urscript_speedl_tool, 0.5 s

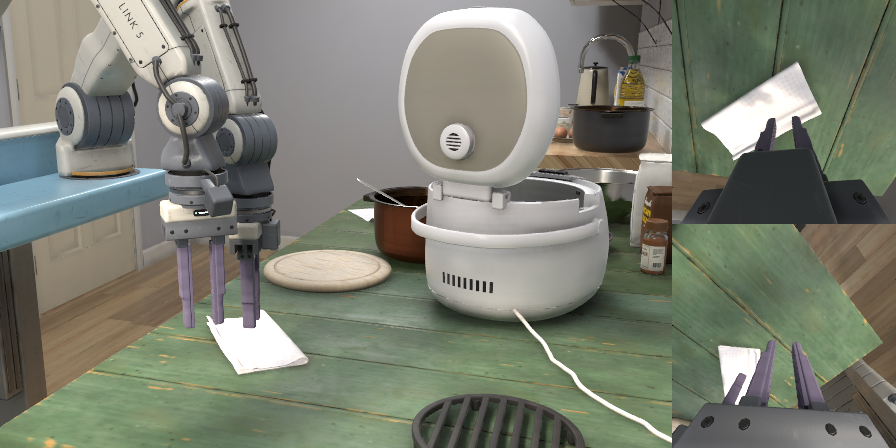R -158 298 813, 0 100 0, -93 0 -36, 22. L -119 351 954, 0 100 0, -6 0 -100, 22. Camera 409, 0 23 97, 100 0 0

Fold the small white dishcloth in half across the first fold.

speedl(in_tool([0.053, 0.032, -0.015, 0.00, 0.00, 0.00]), a=5) # right
rq_move(184) # right
speedl(in_tool([0.039, 0.053, 0.027, 0.01, 0.01, -0.58]), a=5) # left
rq_move(184) # left
